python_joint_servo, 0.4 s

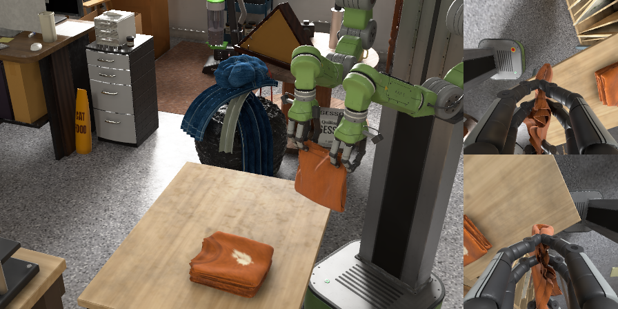R joints -19 -23 74 67 112 161 -51, 435 -63 228, 0 6 -100, -100 0 0, 0, tips 19 -4 147, 18 5 147, -18 10 145, -18 -7 144. L joints -15 -31 84 63 67 -152 -100, 431 91 229, 0 -6 -100, 100 0 0, 0, tips 18 2 147, 18 -7 148, -18 -8 148, -18 10 147. Torso joints 791. Base. Camera 1534 869 1024, -57 -65 -50, -75 66 1
right.servo_j([-0.327, -0.405, 1.299, 1.173, 1.955, 2.812, -0.892])
right.gripper.move(0.000)
right.move_thumb(0.019, -0.004, 0.147)
right.move_index(0.018, 0.005, 0.147)
right.move_middle(-0.018, 0.010, 0.145)
right.move_ring(-0.018, -0.007, 0.144)
left.servo_j([-0.256, -0.540, 1.466, 1.094, 1.178, -2.660, -1.748])
left.gripper.move(0.000)
left.move_thumb(0.018, 0.002, 0.147)
left.move_index(0.018, -0.007, 0.148)
left.move_middle(-0.018, -0.008, 0.148)
left.move_ring(-0.018, 0.010, 0.147)
torso.move(0.791)
base.move(0.000, 0.000, 0.000)

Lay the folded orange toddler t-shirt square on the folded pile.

right.move_thumb(0.019, 0.023, 0.129)
right.move_index(0.018, -0.035, 0.119)
right.move_middle(-0.018, -0.024, 0.124)
right.move_ring(-0.018, 0.023, 0.124)
left.servo_j([-0.255, -0.541, 1.467, 1.095, 1.179, -2.660, -1.749])
left.move_thumb(0.018, -0.025, 0.128)
left.move_index(0.018, 0.033, 0.119)
left.move_middle(-0.018, 0.033, 0.119)
left.move_ring(-0.018, -0.030, 0.120)
base.move(-0.002, 0.019, -0.023)
